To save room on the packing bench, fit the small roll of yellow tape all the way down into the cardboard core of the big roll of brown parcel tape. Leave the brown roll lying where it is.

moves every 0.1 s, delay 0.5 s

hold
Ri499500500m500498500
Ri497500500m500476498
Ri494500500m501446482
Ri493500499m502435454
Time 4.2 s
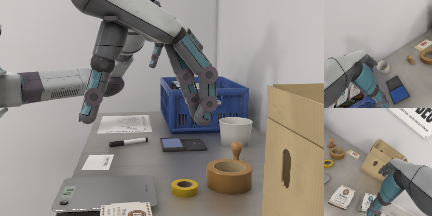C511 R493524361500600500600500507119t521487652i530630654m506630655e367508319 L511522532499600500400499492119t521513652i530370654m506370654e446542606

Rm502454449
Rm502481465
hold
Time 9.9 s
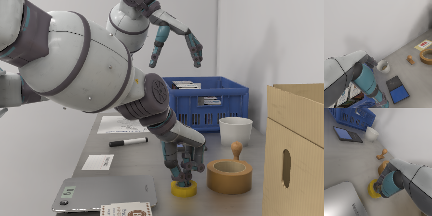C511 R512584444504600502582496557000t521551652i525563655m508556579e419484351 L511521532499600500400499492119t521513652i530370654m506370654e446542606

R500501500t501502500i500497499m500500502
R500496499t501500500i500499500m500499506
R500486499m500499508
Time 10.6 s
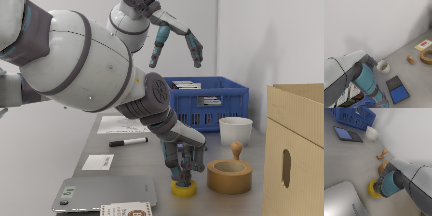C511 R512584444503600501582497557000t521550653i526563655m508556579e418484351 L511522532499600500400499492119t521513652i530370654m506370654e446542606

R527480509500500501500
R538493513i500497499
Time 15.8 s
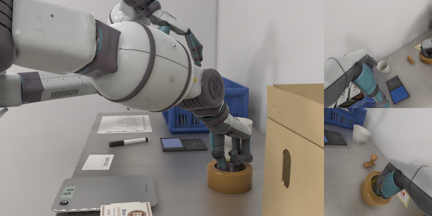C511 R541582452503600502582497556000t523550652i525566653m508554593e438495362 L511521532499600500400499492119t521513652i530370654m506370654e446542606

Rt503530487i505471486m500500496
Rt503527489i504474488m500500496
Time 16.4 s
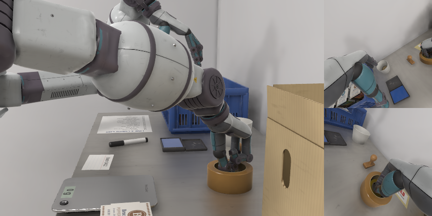C511 R541582452503600502582497556000t522551653i526564655m509554590e438495362 L511522532499600500400499492119t521513652i530370654m506370654e446542606

R500493500t504529487m500500496
R500492500m500501497
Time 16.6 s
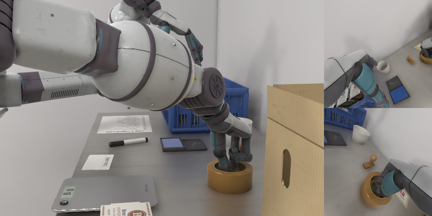C511 R541581452503600502582497556000t522551653i526564655m509554588e438495362 L511522532499600500400499492119t521513652i530370654m506370654e446542606

R500492500m500501498
Rm500501499
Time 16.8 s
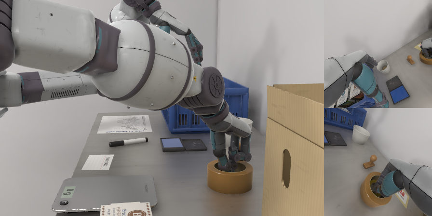C511 R541581452503600502582497556000t521551653i525564655m509554585e438494362 L511522532499600500400499492119t521513652i530370654m506370654e446542606

Rm500501499
hold
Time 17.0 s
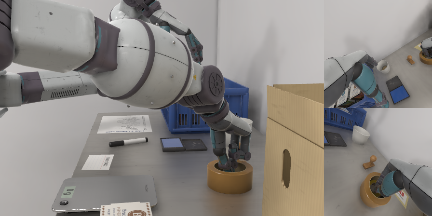C511 R541580452503600502582497556000t521551653i525564655m509554583e438494362 L511522532499600500400499492119t521513652i530370654m506370654e446542606

hold
R500493500
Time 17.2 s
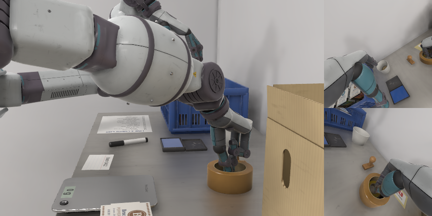C511 R541579452503600502582497556000t521551653i525564655m509554580e437494362 L511522532499600500400499492119t521513652i530370654m506370654e446542606

R500486500
R500478500
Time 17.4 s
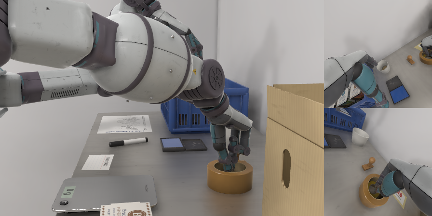C511 R541577452503600502582497556000t521551653i525564655m509555579e437493362 L511522532499600500400499492119t521513652i530370654m506370654e446542606

R499473499i505472486
R498467495t502516493i503485493m500499503
R496464490t500490500i498510499m500498509
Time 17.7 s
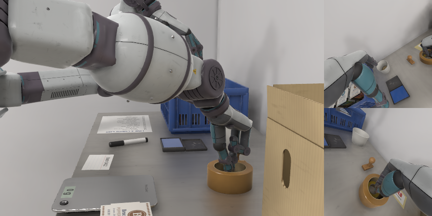C511 R541577452503600502583497556000t521551653i525564655m509556579e437493362 L511522532499600500400499492119t521513652i530370654m506370654e446542606

R493466482t500476501i496523501m500501510
R490473474t500476502i496525501m500499509
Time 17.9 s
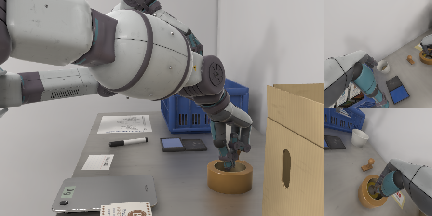C511 R541574452503600502583497556000t521551653i525564655m509556579e436492362 L511522532499600500400499492119t521513652i530370654m506370654e446542606

R490481472t500481500i498520500m500500506
R491487475i499509499
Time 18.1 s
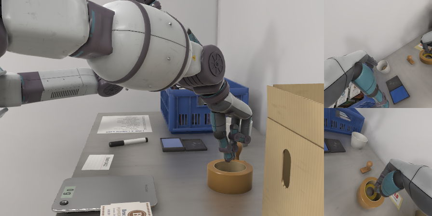C511 R541570452503600502582496556000t521551653i525564655m509556579e435491361 L511522532499600500400499492119t521513652i530370654m506370654e446542606

R493492481
R495494487t500498500
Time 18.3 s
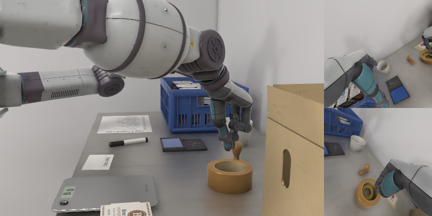C511 R540561450503600502582496556000t522550652i526566654m509555583e432489360 L511522532499600500400499492119t521513652i530370654m506370654e446542606

R497496494
R499499498
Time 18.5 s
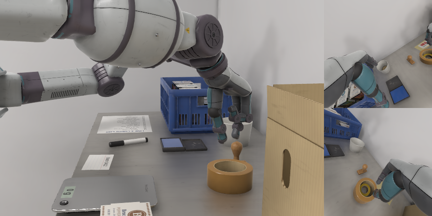C511 R538554445503600502582496556017t521532654i523584655m509555589e428489356 L511522532499600500400499492119t521513652i530370654m506370654e446542606

hold
hold
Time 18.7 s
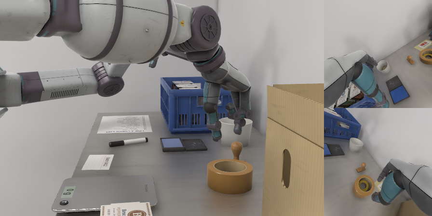C511 R536551439503600502582496556028t521525653i522592655m509554592e425490352 L511521532499600500400499492119t521514652i530370654m506370654e446542606

hold
hold
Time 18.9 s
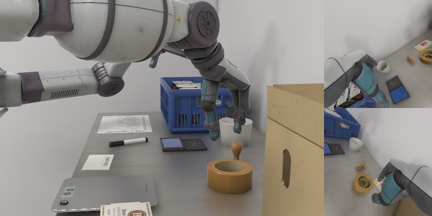C511 R534550436503600502582496556030t521523653i522593654m509555593e422490350 L511522532499600500400499492119t521513652i530370654m506370654e446542606

R500500500
hold
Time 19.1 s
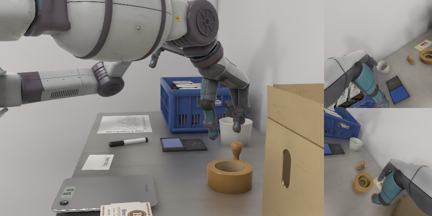C511 R534550436503600502582496556031t521522653i522593654m509555593e422490349 L511522532499600500400499492119t521513652i530370654m506370654e446542606

hold
hold
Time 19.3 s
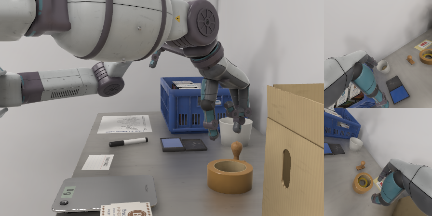C511 R534550436503600502582497556031t521522653i522593654m509555593e422490349 L511522532499600500400499492119t521513652i530370654m506370654e446542606

hold
hold
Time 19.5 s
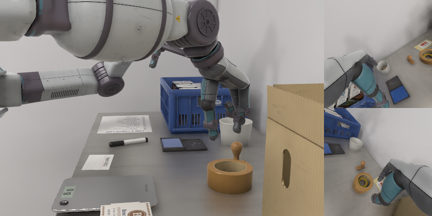C511 R534550436503600502582497556031t521522653i522593654m509555593e422490349 L511522532499600500400499492119t521513652i530370654m506370654e446542606

hold
hold
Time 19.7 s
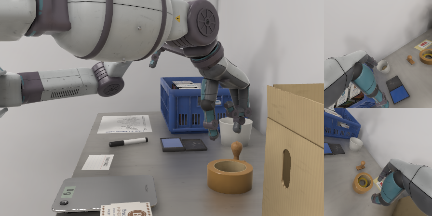C511 R534550436503600502582497556031t521522653i522593654m509555593e422490349 L511522532499600500400499492119t521513652i530370654m506370654e446542606

hold
hold
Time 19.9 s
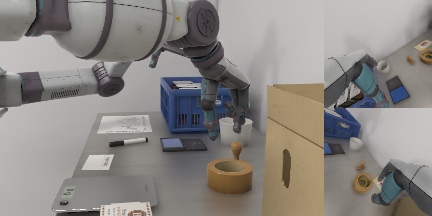C511 R534550436503600502582497556031t521522653i522593654m509555593e422490349 L511522532499600500400499492119t521513652i530370654m506370654e446542606

done
